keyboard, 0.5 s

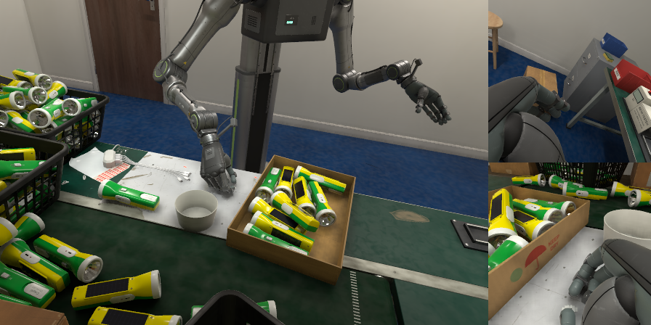R 24 631 831, 54 84 -6, -12 0 -99, 9, tips 21 37 128, 21 74 129, 7 52 88, -12 48 79, -26 46 71. L 803 441 1163, -6 49 -87, -98 -19 -4, 114, tips 18 13 147, 25 -124 148, 5 -124 149, -15 -125 145, -33 -123 122. Camera 636, 5 54 84, 100 -9 0

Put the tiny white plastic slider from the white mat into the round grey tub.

R> f8
